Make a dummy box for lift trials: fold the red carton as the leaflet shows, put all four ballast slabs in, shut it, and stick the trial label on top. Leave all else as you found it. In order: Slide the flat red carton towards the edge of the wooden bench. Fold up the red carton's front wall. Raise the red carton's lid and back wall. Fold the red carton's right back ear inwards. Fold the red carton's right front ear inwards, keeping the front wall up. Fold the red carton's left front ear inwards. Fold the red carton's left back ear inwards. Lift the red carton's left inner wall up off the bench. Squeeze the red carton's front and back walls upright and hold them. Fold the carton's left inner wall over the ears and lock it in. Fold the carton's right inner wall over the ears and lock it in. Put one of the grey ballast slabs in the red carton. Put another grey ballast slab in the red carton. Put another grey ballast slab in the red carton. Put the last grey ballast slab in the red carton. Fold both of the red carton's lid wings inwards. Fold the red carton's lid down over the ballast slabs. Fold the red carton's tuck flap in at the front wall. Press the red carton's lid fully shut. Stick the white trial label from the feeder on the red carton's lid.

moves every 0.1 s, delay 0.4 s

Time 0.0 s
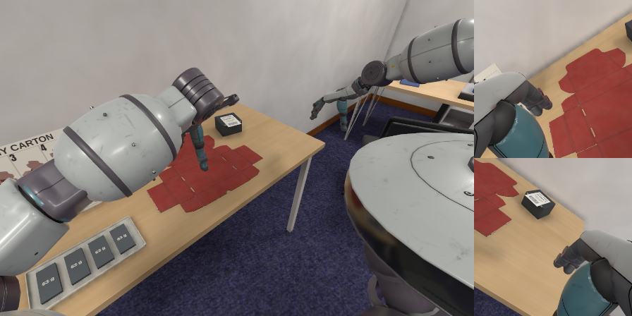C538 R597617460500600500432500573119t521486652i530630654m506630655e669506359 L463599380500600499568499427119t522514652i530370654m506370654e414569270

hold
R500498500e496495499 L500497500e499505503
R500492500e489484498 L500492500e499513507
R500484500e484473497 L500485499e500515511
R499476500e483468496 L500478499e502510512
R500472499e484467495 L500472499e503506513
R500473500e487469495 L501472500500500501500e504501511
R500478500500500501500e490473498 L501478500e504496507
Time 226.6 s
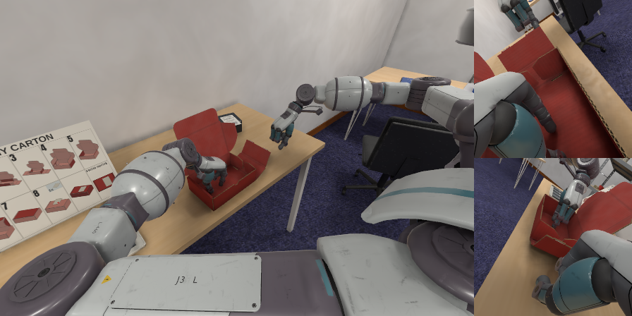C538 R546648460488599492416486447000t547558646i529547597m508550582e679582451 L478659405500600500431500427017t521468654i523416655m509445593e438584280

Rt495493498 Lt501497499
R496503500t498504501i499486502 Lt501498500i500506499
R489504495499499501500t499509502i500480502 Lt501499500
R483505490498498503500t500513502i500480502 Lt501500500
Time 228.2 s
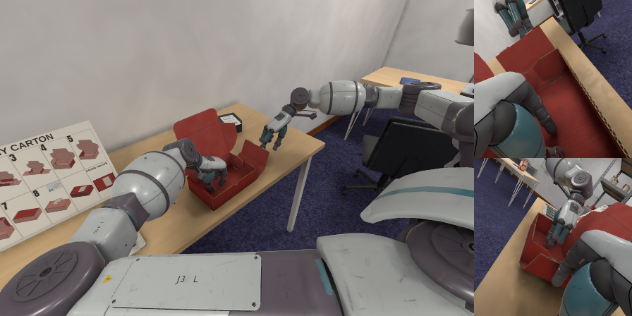C538 R534645450477596485421473446037t521516653i522593655m509554593e673587452 L478659406501600501431501428009t521462652i523419654m509445593e439585280

R485497489497500504500i498515503e494503501 Lt504513503i499498501
R484497489497500504500i497521503 Lt504514503i499497501
R485499489497500503500i499508501m500501501 Lt504515503i499496501
R484499489497500504500i499502500 Lt504516503
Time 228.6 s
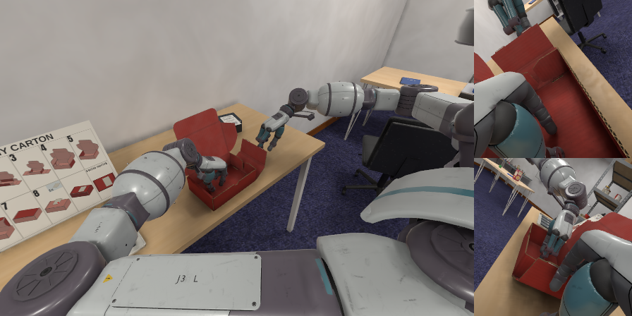C538 R529641445471594480423465447015t522530652i524578652m509554590e672589452 L478659406501600501431501428009t521463652i523420655m509445593e439585281

R484500489497500504500 Lt504517503i499495501
R484502488497500504500i500499500 Lt505518503i499494501
R483502488497500504500 Lt505519503i499493501
R483503488497500504500e492508499 Lt505520503
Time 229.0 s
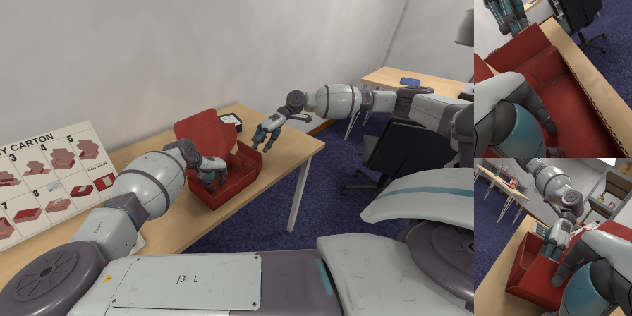C538 R523639440466591477425459449027t521526653i522593655m508554593e669591452 L478659406501600501431501428009t521463653i523420655m509445593e438585281

R484504489497500504500 Lt505521503i498492501
R484504489497500504500 Lt505522503i498491501
R484507488497500503500 Lt505523503
R485508489497500503500i499501500 Lt505524503i498490501
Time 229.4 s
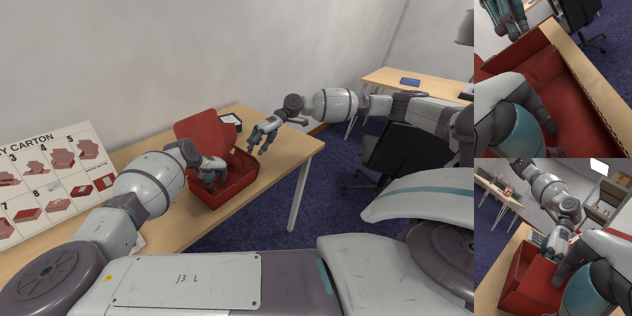C538 R517638435460588473428452450027t521525653i522591655m508554593e666595452 L478659406501600501431501428009t521463653i523420655m509445593e438585281

R485509490497500504500 Lt505525503
R486510492497500504500 Lt505526503
R489511496498499502500e492510498 Lt505527503i498490502
R491512499499497501500 Lt505528503i498490502
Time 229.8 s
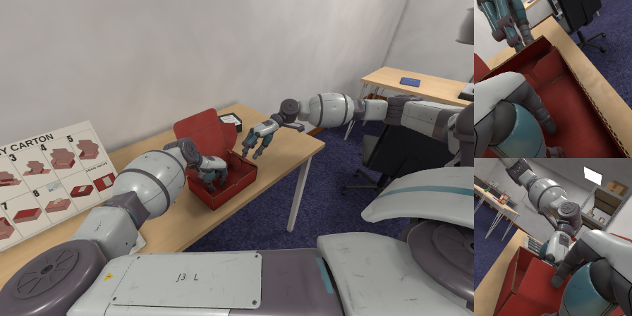C538 R512639430456584470430446452027t521525653i522591655m508554593e663600451 L478659406500600500431500428010t521463652i523419654m509445593e439584281

R491512501500496500500 Lt506529503i498489502
R491512502500497499500 Lt505529502
R492511503501497497500 Lt505529502
R493511504503496496500t501500500i500499500 Li498489502
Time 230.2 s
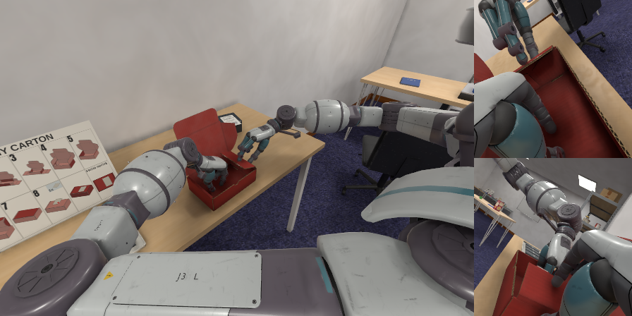C538 R507642426452581467433441454027t521525653i522591655m508554593e660605450 L478659406500600500431500428010t521463652i523418654m509445593e439584281

R493510504504496496500 Lt504526502
R492510505504497495500 Lt503525502
R493511506505496493500i500498500 Lt502524501
R493512508507496491500 Lt501522501i498489501
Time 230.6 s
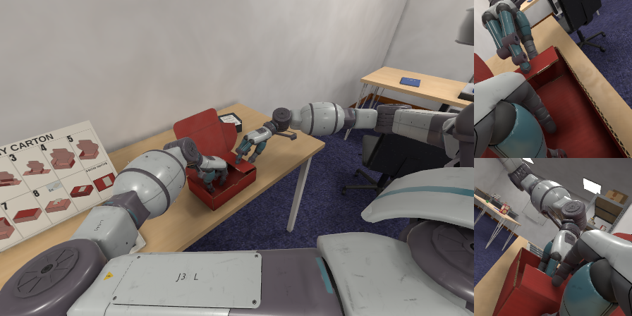C538 R505645426454581464435442451028t521525653i522592655m508555593e655607450 L478659406500600500431500428015t523467653i523418654m509445593e438584281

R495511508507496492500e484482507
R497510506507497492500 Lt500519501
R498509505506498493500 Lt499518501
R497509504507498493500i499498500 Lt499517502
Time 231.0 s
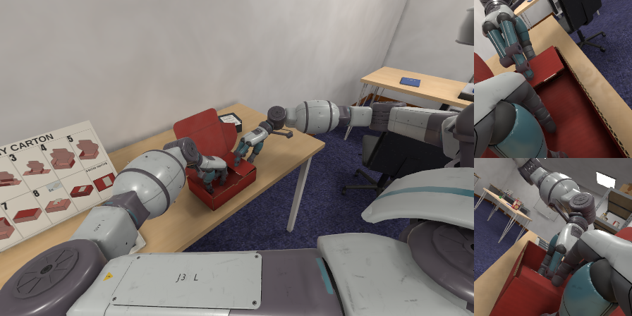C538 R504648427461586467435449444028t522525653i522592655m508555593e649605451 L478659406500600500431500428020t524471654i523417655m509445593e438584281

R495508502508498491500 Lt498516502
R492506498509499489500m500499502 Lt498515502
R490504496510500488500m500499503 Lt498514501
R489503495510499488500i500498500e475471505 Lt498513501
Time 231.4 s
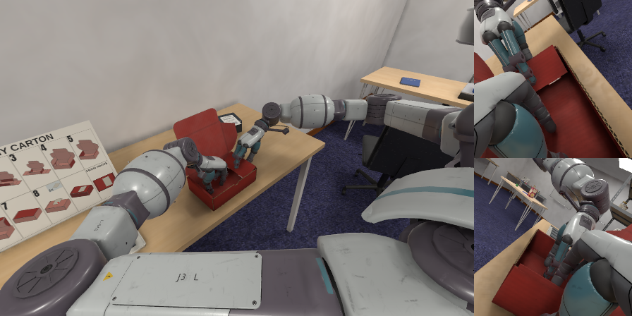C538 R504651429472592474433461436028t522525653i522591655m508555592e644598454 L478659406500600500431500428021t524472654i523417655m509445593e438584281

R490502495510499488500m500500504
R491500495509499490500m500501501 Lt497512501i498493501
R494501498506500494500m500501500 Lt497511501
hold
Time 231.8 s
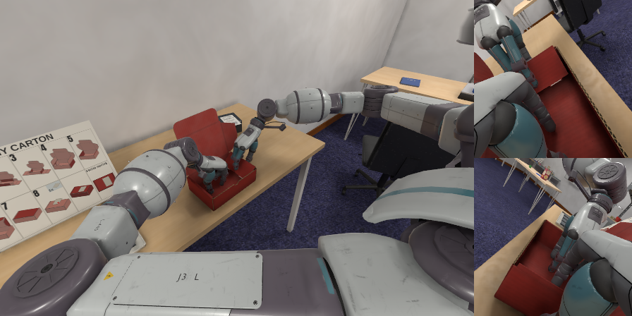C538 R503651429484598485431478431027t522525653i522590655m508554591e638590456 L478659406500600499431499427021t523472654i522415655m509445593e438584281

Rt499502500i499500499 Lt496510501i498495502
Lt496509501
Li499495501
R498503502t501508499i501492499m500500499 Lt496507501i499495501
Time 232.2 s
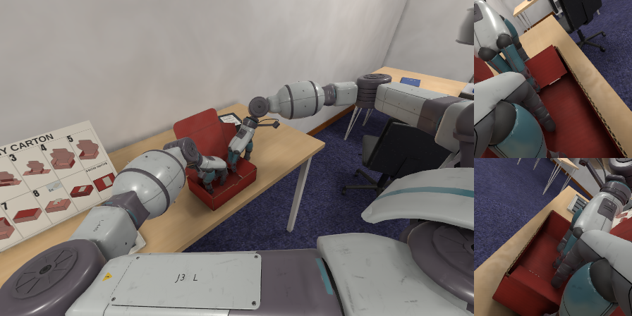C538 R501651427497600497430496429028t522524653i522590655m509554594e629581457 L478659405500600499431500427021t523471654i522414655m509445593e438584281

R499503504499500501500t502519496i503481496m500499496 Lt495506500i499495500
R500504506497499502500t502529493i504472493 Lt495506500i499496500
R501504506497499502500t502527492m500500496 Lt495505500i499497500
R501503505497499502500t502527492i503484495m500500496 Lt495504500
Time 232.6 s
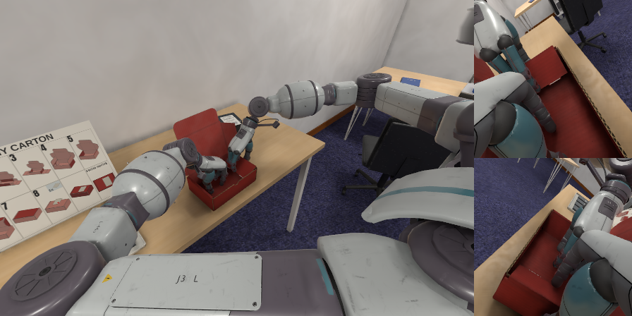C538 R501651428497600497429496429028t521524653i522590654m509554593e629581457 L478659405501600500431501427020t523471654i522415656m509445593e438584280

R500503504497500502500t502524493i502487496m500500496 Lt494503501
R500503505497500503500i502485496m500500496 Lt494501500i499498500
R501504505497499503500t502523493i502483495m500500496
R501504506497499502500t503523492i504480493m500500496 Lt494501500i499500500
